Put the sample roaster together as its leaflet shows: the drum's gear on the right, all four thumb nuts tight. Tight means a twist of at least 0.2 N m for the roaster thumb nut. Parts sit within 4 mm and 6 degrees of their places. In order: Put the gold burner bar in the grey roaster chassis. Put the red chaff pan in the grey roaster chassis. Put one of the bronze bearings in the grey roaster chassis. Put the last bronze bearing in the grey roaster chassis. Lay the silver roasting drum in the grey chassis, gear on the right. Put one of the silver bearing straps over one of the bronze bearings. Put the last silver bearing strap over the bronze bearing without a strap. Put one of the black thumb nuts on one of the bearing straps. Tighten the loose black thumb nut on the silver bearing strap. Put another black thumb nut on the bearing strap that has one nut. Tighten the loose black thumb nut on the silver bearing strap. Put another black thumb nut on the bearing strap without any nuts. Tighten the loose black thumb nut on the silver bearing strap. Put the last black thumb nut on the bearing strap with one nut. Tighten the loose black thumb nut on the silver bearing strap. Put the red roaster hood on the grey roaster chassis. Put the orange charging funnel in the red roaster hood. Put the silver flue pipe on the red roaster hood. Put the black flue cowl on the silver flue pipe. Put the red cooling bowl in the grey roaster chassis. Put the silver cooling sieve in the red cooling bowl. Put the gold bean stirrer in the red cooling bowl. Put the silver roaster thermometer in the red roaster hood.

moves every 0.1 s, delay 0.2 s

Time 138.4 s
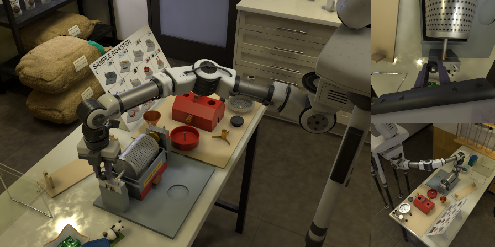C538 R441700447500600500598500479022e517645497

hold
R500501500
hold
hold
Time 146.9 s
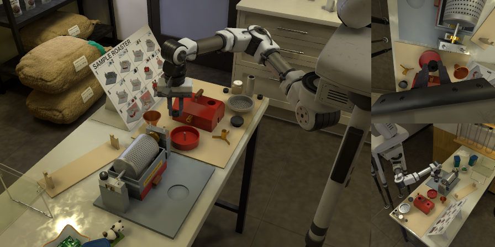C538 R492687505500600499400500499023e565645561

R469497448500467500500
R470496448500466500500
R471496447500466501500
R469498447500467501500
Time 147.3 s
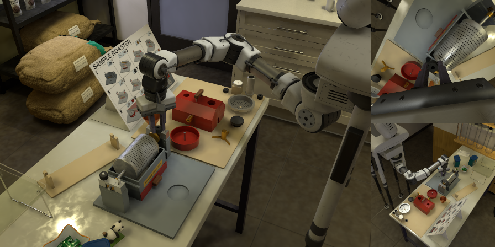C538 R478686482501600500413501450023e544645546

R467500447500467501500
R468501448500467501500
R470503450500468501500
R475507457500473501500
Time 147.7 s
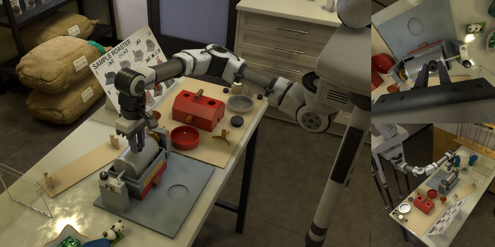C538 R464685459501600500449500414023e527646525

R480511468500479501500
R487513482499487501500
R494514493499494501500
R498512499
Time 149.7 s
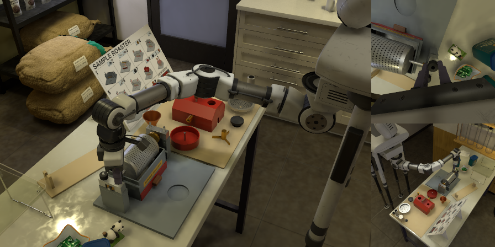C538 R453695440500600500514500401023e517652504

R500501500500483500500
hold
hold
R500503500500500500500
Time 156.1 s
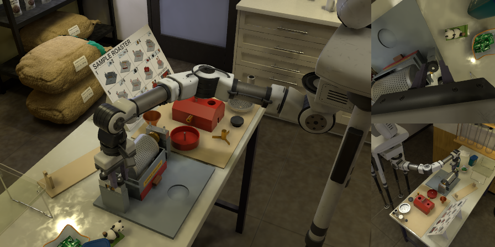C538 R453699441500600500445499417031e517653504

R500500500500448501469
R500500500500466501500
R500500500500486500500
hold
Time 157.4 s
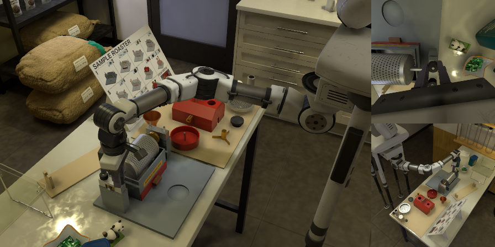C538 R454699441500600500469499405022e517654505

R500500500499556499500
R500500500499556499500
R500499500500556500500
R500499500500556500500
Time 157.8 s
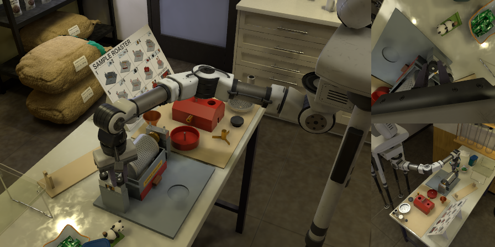C538 R453699441500600499408499460022e517653504

R500499500499556500500
R500499500499555500500
R500499500499555499500
R501499500499556499500
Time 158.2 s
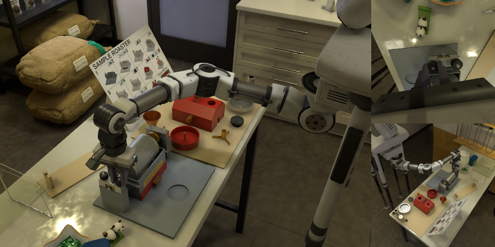C538 R453699441499600500409499542022e517651504

R501499500499556500500
R501499500499556499500
R501499500499556499500e500500500
R501499500499556500500
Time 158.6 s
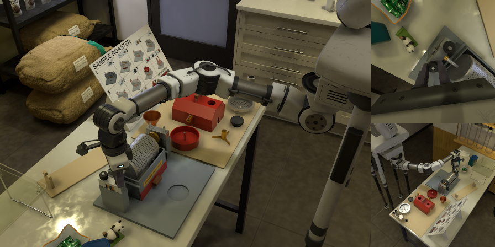C538 R453699441499600500471500596022e517649504

R501499500499556500500
R501500500499556500500
R501500500499556500500
R501499500499556500500
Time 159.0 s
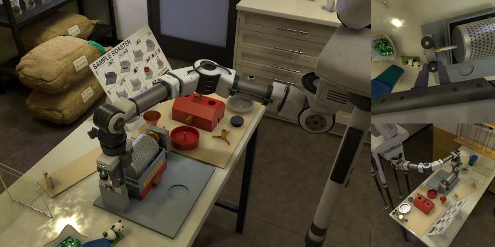C538 R453699441499600500553500585022e518648504

R501499499499556500500
R501499499499555500500
R501499500499555500500
R501499500499552500514
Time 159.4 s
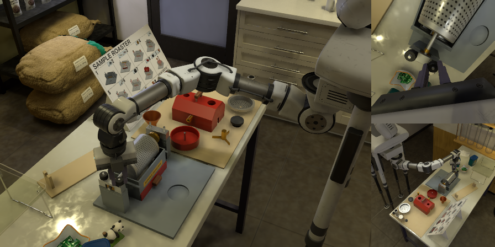C538 R453699441500600500599500517022e518646504

R501499500499533500509
hold
hold
hold
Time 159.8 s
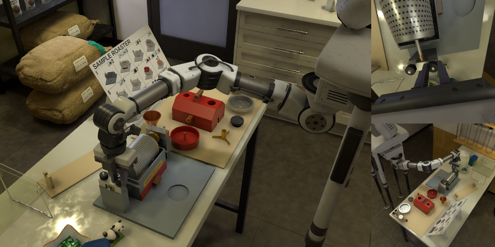C538 R453699441500600500591500458022e519643504

hold
R499500500500496500500
R499500500500477500500
R500500499500456500500
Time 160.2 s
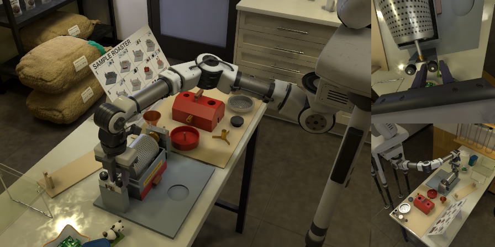C538 R454699441500600500591500459031e519643504

R500501500500446500500
R500501500500445501500
R500500500500445501500
R500500500500444500500
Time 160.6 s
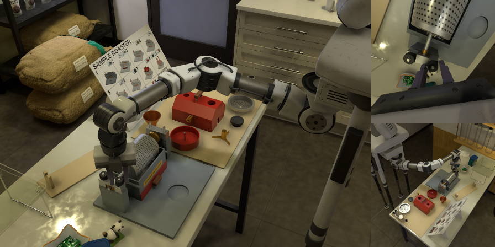C538 R454699441500600499597500522031e518645504

R500500501501444500500
R500500500500444501500
R500500500500444500500
R500500500500445500500
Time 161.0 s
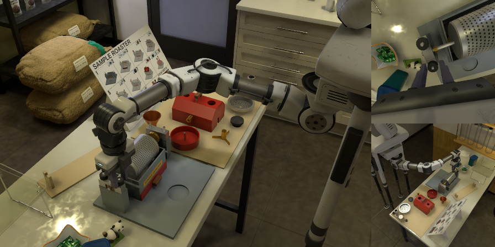C538 R454699441500600500548501588031e518647504

R500500500500445501500
R500500500500444501500
R500500500500444500500
R500500500500445500500
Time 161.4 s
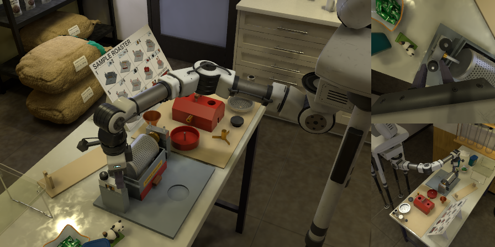C538 R454699441500600499467501594031e518649505

R500500500500445501500
R500500500500444501500
R499500500501444500500
R499500500501445500500
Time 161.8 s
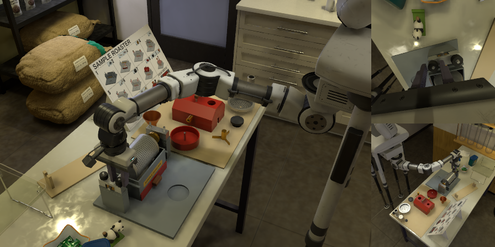C538 R454699441499600499407500538031e517651505

R500500499500445500500
R500500500500444500500
R500501500500444500500
R500501500500444500500
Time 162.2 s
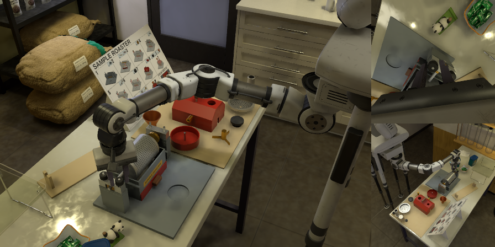C538 R453699441500600500410500456031e517652504

R500500500500445501500
R501500500500445501500
R501500500500444500500
R500500500500448500469
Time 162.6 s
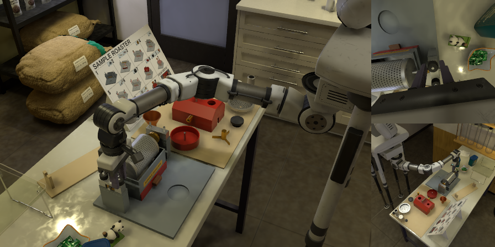C538 R453699441499600499473499404031e517653504

R500500500500467500500
R500500500500487500500
R500500499500497500500
hold
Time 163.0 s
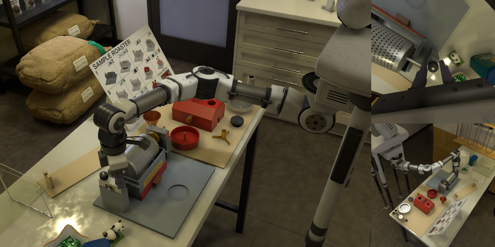C538 R454699441500600499533499406031e517654505

hold
hold
hold
R500500500500523500500e500504501
R500500500500547500500
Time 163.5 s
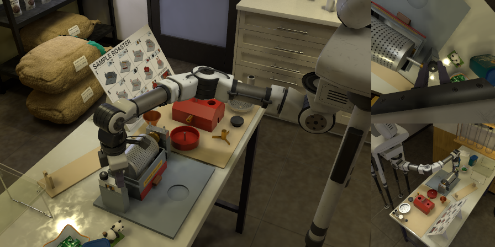C538 R454699441500600499534499406022e517654505

R500500500500555500500
R500500500500555500500
R500500500500556499500
R500500500499556499500
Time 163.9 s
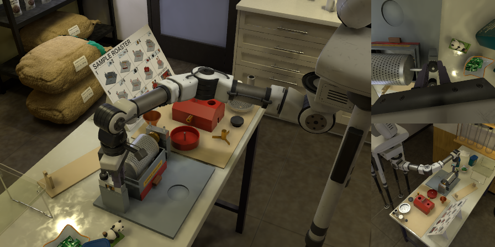C538 R454699441499600500470499405022e517654505

R500500500499556500500
R500500500500556499500
R500500500499556499500
R500500500499556500500
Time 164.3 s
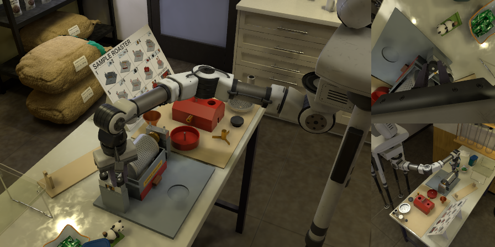C538 R453699441499600500408499460022e517653505

R500500501500556500500
R501500501499556499500
R501500500499556499500
R501500500500556499500
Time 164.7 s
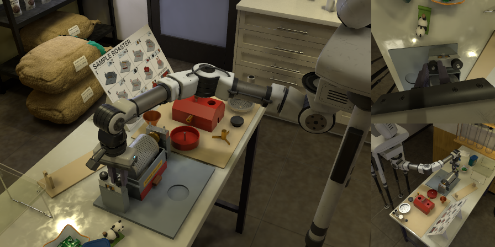C538 R453700441499600500409500542022e517652504

R501500500500556499500
R501500500500556499500
R501500500499555499500
R501500500499555499500e500499500
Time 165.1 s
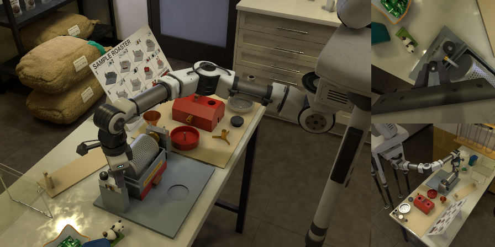C538 R453700441499600500471500596022e517650505

R501500500499556499500
R501500500499556499500
R501499500499556500500
R501499500499556500500
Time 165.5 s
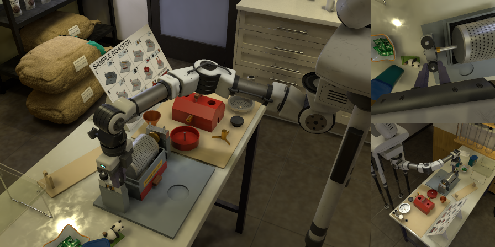C538 R453700441499600500552500585022e518648504

R501499500499556500500
R501500500499556500500
R501499500499556500500
R501499500499552500515
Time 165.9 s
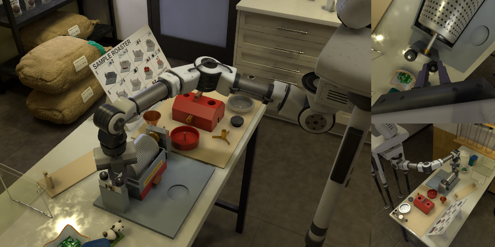C538 R453700441499600500599501517022e518646504

R501499500499532500509
R501499500499511500500
hold
R500500500500496500500
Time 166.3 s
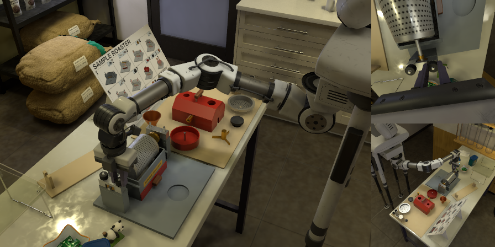C538 R454700441499600500591500458028e519643504

R499500500500476500500
R500500500500456500500
R500500500500446500500
R500501500500444500500
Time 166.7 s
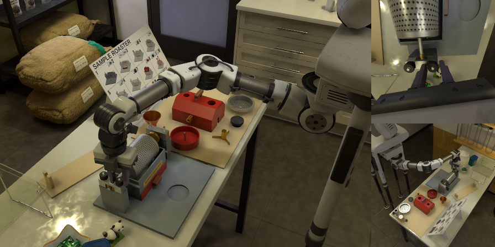C538 R454699441500600499598500481031e519644504

R500501500500445500500e498510501
R500500500500445501500
R499500500500444501500
R499500500501444501500
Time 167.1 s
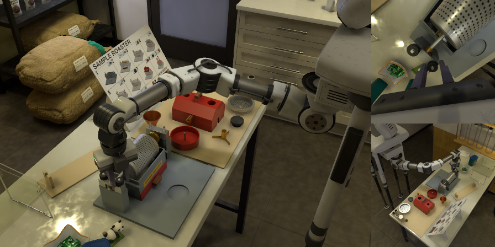C538 R454700441500600499580500560031e518647505

R500500499501444500500
R501500499500444500500
R500500500500445500500
R500500501500445501500
